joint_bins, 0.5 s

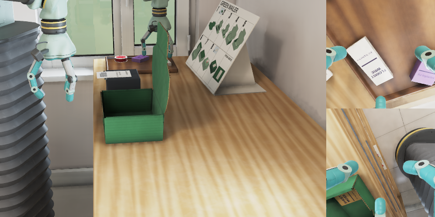R joints 109 48 -111 115 127 -94 -58, 444 -238 951, 0 0 -100, -87 50 0, 74, tips 0 -45 147, 39 23 146, -39 22 147. L joints 69 72 -77 53 -120 97 159, 427 674 834, 0 -1 -100, -88 -47 0, 108, tips 0 62 147, 54 -31 147, -54 -31 147. Torso joints 338. Base. Camera 1042 -1345 1355, -27 90 -34, 96 28 0

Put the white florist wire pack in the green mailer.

128 128 128 128 128 128 128 133 128 128 128 128 128 128 128 128 128 128 128 128 130 128 128 130 195 128 128 128 128 128 128 128 128 128 128 128 128 128
